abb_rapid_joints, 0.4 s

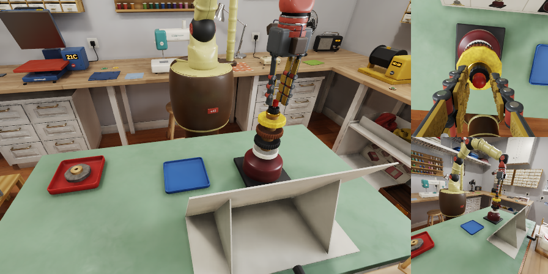R joints 0 23 19 77 0 62 0, 687 1 295, 0 0 -100, 0 -100 0, 31. Torso joints 256. Base. Camera 1150 -380 547, -77 28 -57, 33 94 0
MoveAbsJ [0.0,22.6,18.7,76.7,-0.2,61.7,0.4], vmax, fine, tool0;
g_MoveTo 30.6;
Set_torso [255.8];
Set_base [0.0,0.0,0.0];

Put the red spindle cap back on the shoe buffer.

MoveAbsJ [0.0,16.4,19.0,81.4,0.2,62.8,0.2], vmax, fine, tool0;
g_MoveTo 83.4;
Set_base [-0.2,0.0,0.0];
